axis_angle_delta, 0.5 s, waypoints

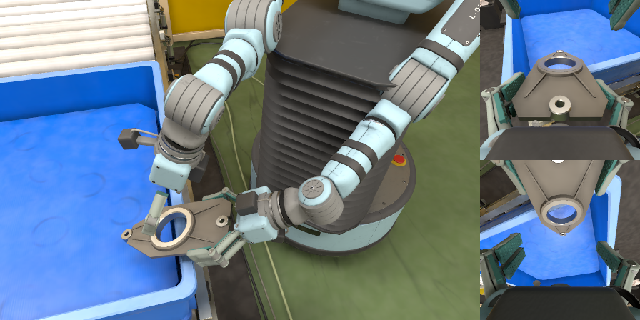R 555 -169 521, 13 -32 -94, 93 37 0, 120. L 530 -107 448, 38 -79 -49, -90 -44 1, 112. Camera 799 131 1011, -59 -34 -73, -51 86 1

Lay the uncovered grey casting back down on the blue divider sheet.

right position: 0.0 0.0 0.0
left position: 0.4 -1.0 2.6; rotation: 0.05 -0.17 -0.98 3.8; gripper: 8.4
